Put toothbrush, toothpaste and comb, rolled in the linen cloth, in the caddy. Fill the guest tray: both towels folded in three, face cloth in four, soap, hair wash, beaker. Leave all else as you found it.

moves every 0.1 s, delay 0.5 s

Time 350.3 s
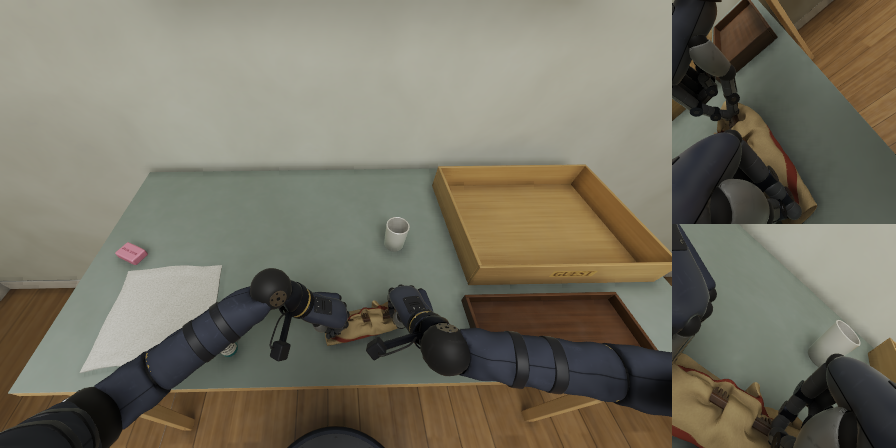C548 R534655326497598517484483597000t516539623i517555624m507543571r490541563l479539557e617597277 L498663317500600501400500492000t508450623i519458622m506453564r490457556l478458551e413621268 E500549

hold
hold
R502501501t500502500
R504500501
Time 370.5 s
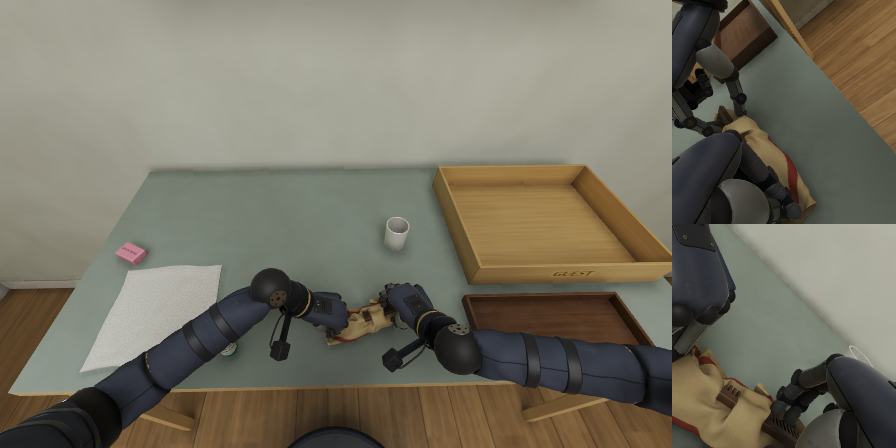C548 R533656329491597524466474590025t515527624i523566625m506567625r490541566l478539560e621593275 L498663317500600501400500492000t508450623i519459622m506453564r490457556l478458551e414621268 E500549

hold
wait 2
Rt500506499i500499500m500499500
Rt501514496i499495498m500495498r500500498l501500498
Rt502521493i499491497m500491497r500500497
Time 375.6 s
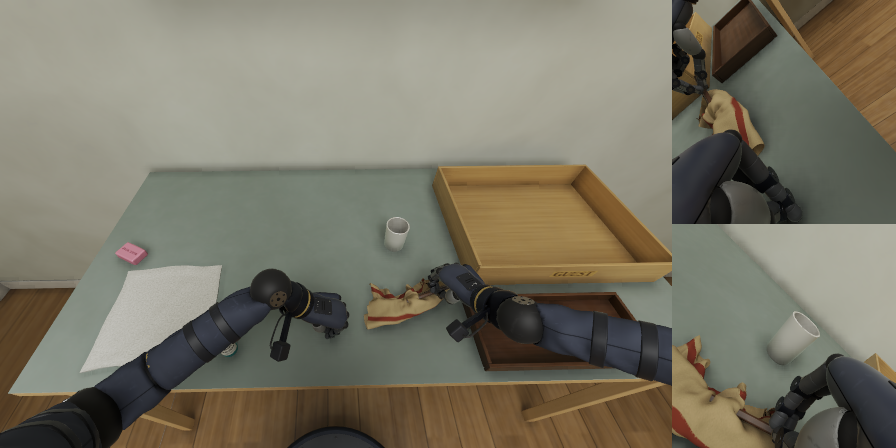C548 R561653339490597524466474590000t513545621i521553622m507556623r490543556l478542551e633576267 L498664317500600501400500492000t508448621i519460621m506454564r490457556l478458551e413621268 E500549

Lt508490496i501507497m500500497r500500497l500499498
Lr499499498l500499498
Lt507508504i498489504m500501500r499499500l500500499
Lm500502504r500501503l501501503
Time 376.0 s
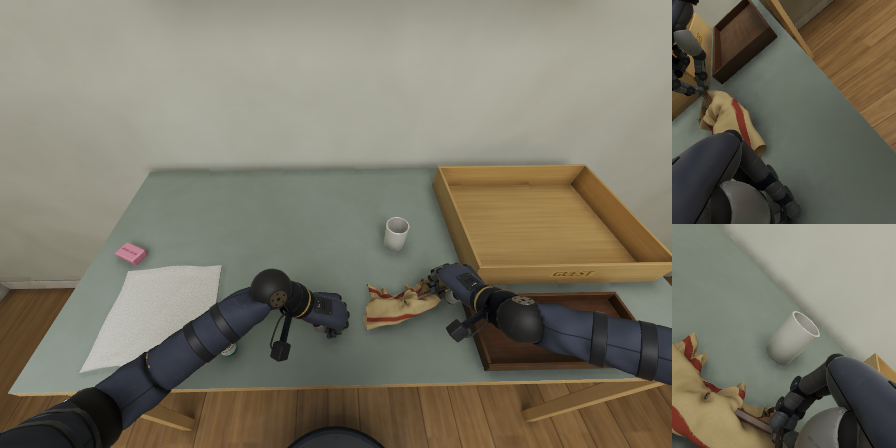C548 R561653339490597524466474590000t513545621i521553622m507556623r490543556l478542551e633576267 L498664317500600501400500492000t508449621i519459622m506456567r490459561l479460556e413621268 E500549

Lm500502506r500502505l501502505
Lt509488495i502511495m500501504l501501503
Lm500500499r500499499l500499499
Lt509490496i502508496m500500497r500500497l500500498
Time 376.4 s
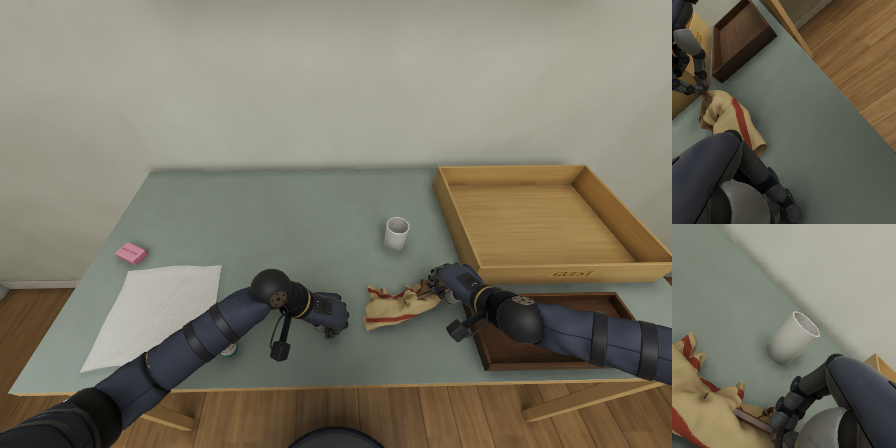C548 R561653339490597524466474590000t513545621i521553622m507556623r490543556l478542551e633576267 L498664317500600501400500492000t508449621i519459622m506455565r490458558l478459553e413621268 E500549

Lt507508503i498490503m500500501r500499499l500500499
Lm500501504r500500503l500501502
Lt509488495i502509495r500500503
Li502510496m500500501r500499500l501500500
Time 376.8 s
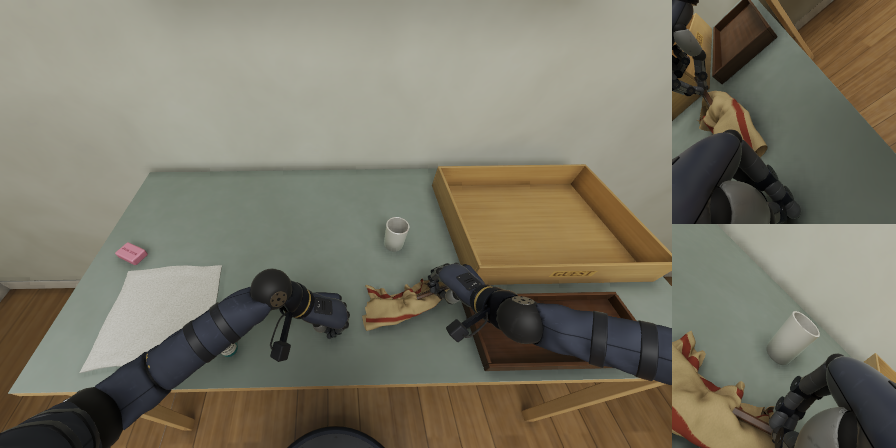C548 R560653340490597524466474590000t513545621i521553622m507556623r490543556l478542551e633576267 L498664317500600501400500492000t508449621i518459622m506456569r490460562l479461557e413621268 E500549

L499500500t509493498i501504499r500500499l501499500
L500497500t508504502i499493503m500500502r500500502l501500501
L502492500t507515504i498482504m500500502r500502503l500500502
L502487501t506509503i497487504m500500502r500501503
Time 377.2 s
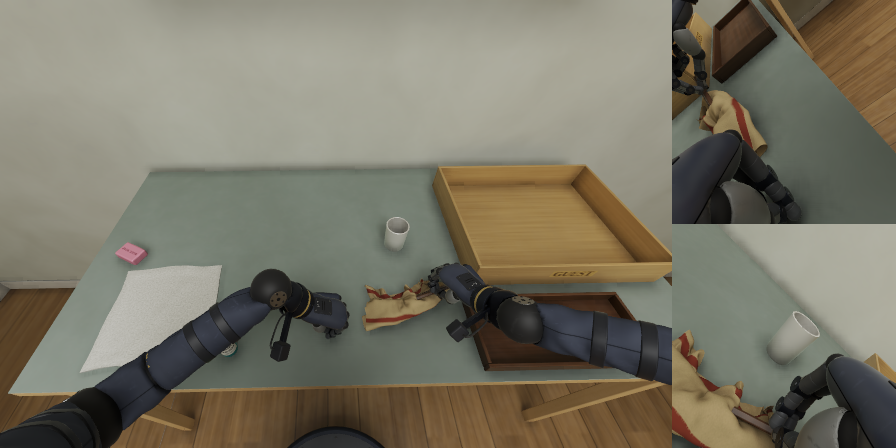C548 R560653339490597524466474590000t513545621i521553622m507556623r490543556l478542551e633576267 L498664317500600501400500492000t508449621i518459621m506456569r490459562l478461556e413621268 E500549

L504485502t506516503i497481503m500500504r500500502l500500502
L507485503t507510503i498487503
L513488505t507518503i497479503r500500501
L520490508t505507502i498492502
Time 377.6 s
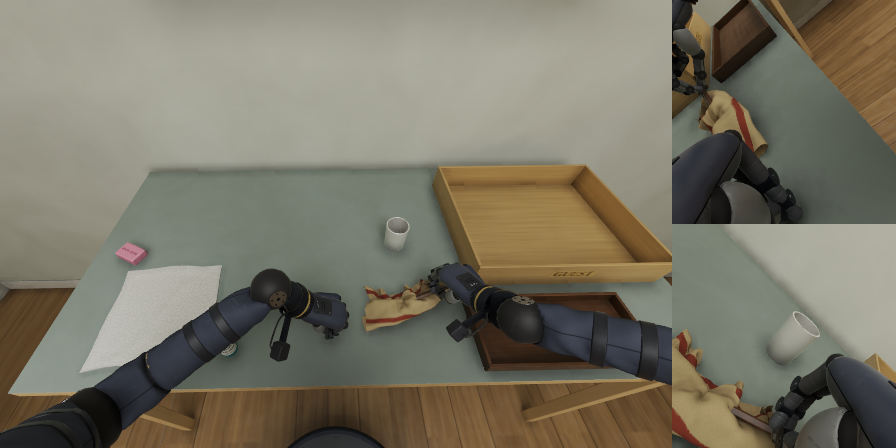C548 R561653339490597524466474590000t513545621i521553622m507556623r490543556l478542551e633576267 L498663317500600501400500492000t509451621i519458622m506456570r490459563l479461557e413621268 E500549

L530492513t501510500i499490500
L539494517t500503500i499497500
L541495516t500508500i499492500
L537496513t500503500i499497500
